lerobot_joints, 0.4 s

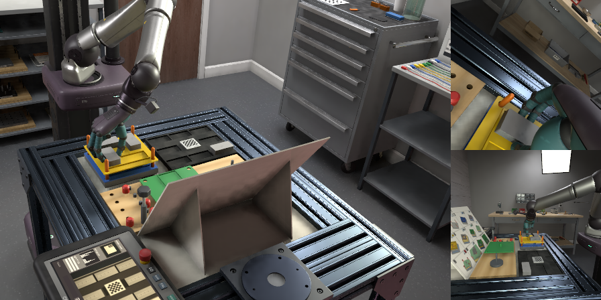R joints -48 52 -68 95 12 53 76, 545 -83 915, 1 -1 -100, 2 -100 1, 33, tips 15 22 124, 24 70 125, 6 70 125, -10 43 56, -22 42 51. Torso joints 615. Base. Camera 1597 -443 1643, -69 49 -53, 53 84 9
{"j1.pos": -47.8, "j2.pos": 52.1, "j3.pos": -67.7, "j4.pos": 95.1, "j5.pos": 12.4, "j6.pos": 52.8, "j7.pos": 76.3, "grip.pos": 35, "thumb_x.pos": 14.7, "thumb_y.pos": 21.5, "thumb_z.pos": 124.2, "index_x.pos": 24.0, "index_y.pos": 69.5, "index_z.pos": 125.5, "middle_x.pos": 6.0, "middle_y.pos": 70.0, "middle_z.pos": 124.8, "ring_x.pos": -9.7, "ring_y.pos": 43.4, "ring_z.pos": 55.5, "little_x.pos": -21.7, "little_y.pos": 41.5, "little_z.pos": 50.7, "t1.pos": 614.8, "forward.pos": 0.0, "left.pos": 0.0, "turn_left.pos": 0.0}

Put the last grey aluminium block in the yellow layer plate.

{"j1.pos": -47.9, "j2.pos": 52.2, "j3.pos": -67.7, "j4.pos": 95.1, "j5.pos": 12.4, "j6.pos": 52.8, "j7.pos": 76.3, "grip.pos": 46, "thumb_x.pos": 14.7, "thumb_y.pos": 16.2, "thumb_z.pos": 124.3, "index_x.pos": 23.9, "index_y.pos": 77.4, "index_z.pos": 125.6, "middle_x.pos": 6.0, "middle_y.pos": 76.8, "middle_z.pos": 125.0, "ring_x.pos": -9.6, "ring_y.pos": 40.9, "ring_z.pos": 60.3, "little_x.pos": -20.8, "little_y.pos": 38.5, "little_z.pos": 56.1, "t1.pos": 614.8, "forward.pos": 0.0, "left.pos": 0.1, "turn_left.pos": 0.0}
